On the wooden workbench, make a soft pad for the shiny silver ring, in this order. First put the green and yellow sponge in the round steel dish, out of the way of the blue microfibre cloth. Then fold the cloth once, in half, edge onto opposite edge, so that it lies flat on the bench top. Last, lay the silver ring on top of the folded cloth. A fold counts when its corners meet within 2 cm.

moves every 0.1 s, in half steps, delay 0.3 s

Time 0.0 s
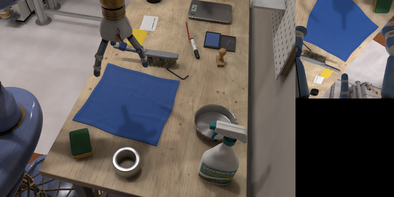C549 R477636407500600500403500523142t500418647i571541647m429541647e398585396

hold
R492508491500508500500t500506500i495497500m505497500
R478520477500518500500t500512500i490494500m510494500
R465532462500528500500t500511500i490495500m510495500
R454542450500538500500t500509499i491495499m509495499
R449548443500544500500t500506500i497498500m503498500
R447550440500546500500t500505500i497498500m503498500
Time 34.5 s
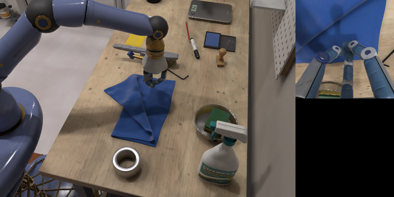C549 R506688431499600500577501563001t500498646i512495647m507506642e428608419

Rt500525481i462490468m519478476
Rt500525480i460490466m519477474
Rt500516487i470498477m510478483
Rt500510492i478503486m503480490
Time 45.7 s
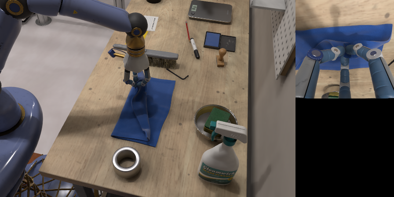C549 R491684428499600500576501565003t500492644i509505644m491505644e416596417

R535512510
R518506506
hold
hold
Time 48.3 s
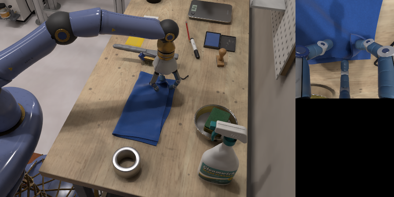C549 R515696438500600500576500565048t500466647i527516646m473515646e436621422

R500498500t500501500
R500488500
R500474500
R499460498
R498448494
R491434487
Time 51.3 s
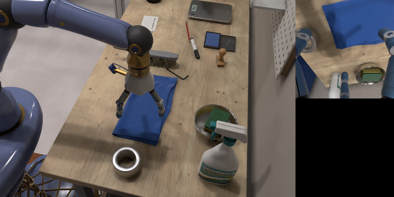C549 R493669387500600500585500553137t500424647i566538647m434538647e414593402

R479540423497510500500
R481536435
R484530450500502500500
R489522465500502500500
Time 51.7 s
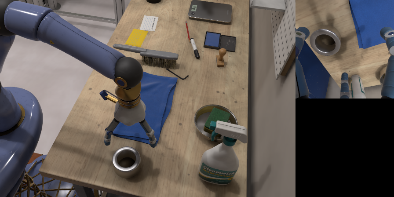C549 R487677366500600500589500545140t500422647i568539647m433539647e414593396

R494510481
hold
hold
hold
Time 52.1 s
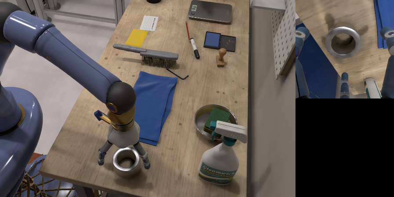C549 R483683355500600501590500543140t500422647i568539647m433539647e415595391

R501516502
R503532503
R501544504
R500548503
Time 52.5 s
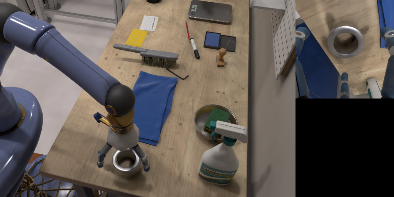C549 R483684354500600500590500543140t500422647i568539647m433539647e415595391

R500540500
R499530498
R500514500
R500504500
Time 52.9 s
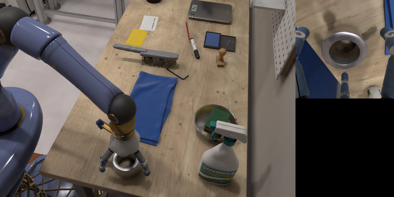C549 R483693355500600500590500543140t500422647i568539647m433539647e418597390

hold
hold
Rt500504500i498499500m502499500
Rt500509500i493496500m507496500
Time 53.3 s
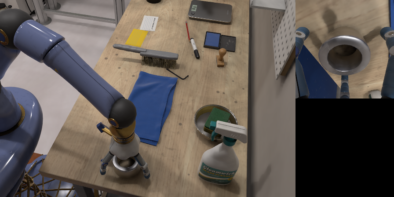C549 R483697355500600500590500543140t500422647i568539647m433539647e420599390

Rt500512500i491494500m509494500
Rt500509500i491495500m509495500
Rt500506499i491495499m509495499
Rt500504500i491495500m509495500
Rt500505500i490495500m510494500
Rt500506500i490494500m510494500
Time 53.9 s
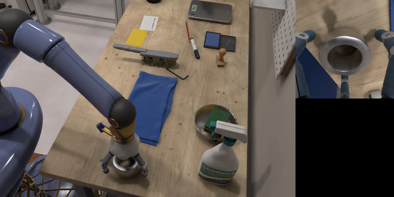C549 R483697355500600500590500543121t500433647i560534647m441534647e420599390

Rt500508500i490494500m510494500
Rt500508500i490494500m510494500
Rt500508500i501500500m499500500
Rt500508500i501501500m499501500
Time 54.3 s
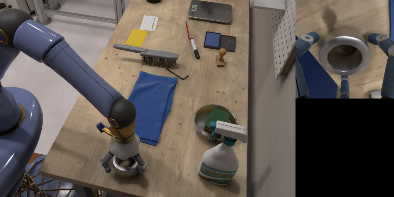C549 R483697355500600500590500543099t500439647i549528647m452528647e420599390

Rt500496500i499500500m501500500
Rt500508499i480489496m520489496
Rt500523495i464479488m536479488
Rt500536491i455475480m545475480
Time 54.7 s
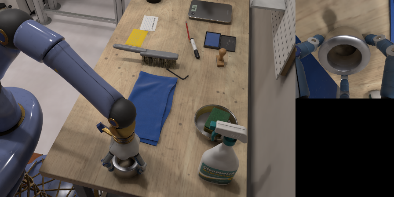C549 R483697355500600500590500543087t500449647i545526647m455526647e420599390

Rt500535491
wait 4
R500496500
hold
hold
R500480500
R501464502
R501446504
R502434514
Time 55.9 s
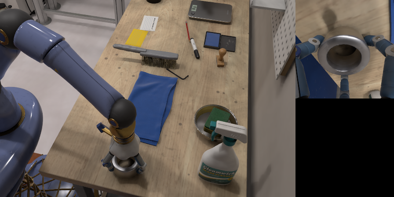C549 R483697355500600500590500543082t500450646i542523646m458523646e420599390

R509438542500496500500
R517450569500490500500
R521472587500488500500
R524490593500488500500
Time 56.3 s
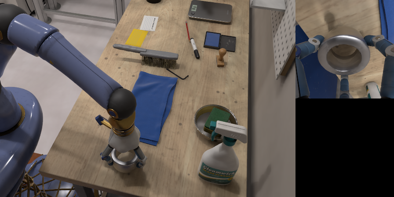C549 R484686356500600500590500543082t500450646i542523646m458523646e416596391

R525498597500488500500
R523498598500488500500
R522496597501490502500
R524498596501488502500
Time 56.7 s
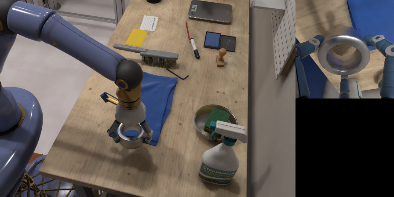C549 R488680371500600500587500549082t500450646i542523646m458523646e414594398

R525498597500488500500
R524500596502490499500
R520516588502490499500
R518532574502492499500
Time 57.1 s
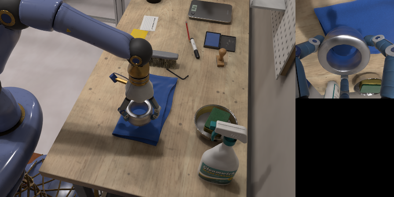C549 R494680395499600500582501557082t500450646i542523646m458523646e417595406

R510546546
R504550520500498500500
R501540504
R500528500
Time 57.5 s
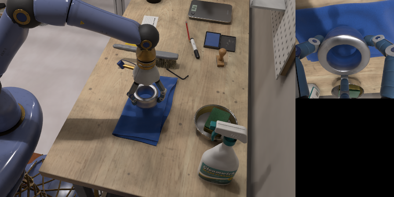C549 R498683413500600500578500563081t500450646i542523646m458523646e421599413

R497512500
Ri455477480m544476480
hold
hold
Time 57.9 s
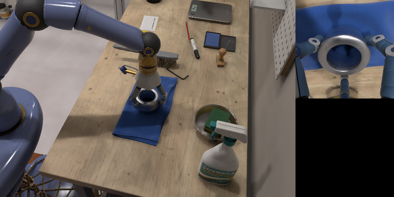C549 R499694417499600500577501564081t500450646i542523646m458524646e424602414

R499498498t500525495i465482488m535481488
Rt500509499i487493498m513493498
R500498500t500499500i501500500m500500501
Rt500499500i501500500m499500500
Rt500498500i501501500m499501500
Rt500498500i501501500m499501500
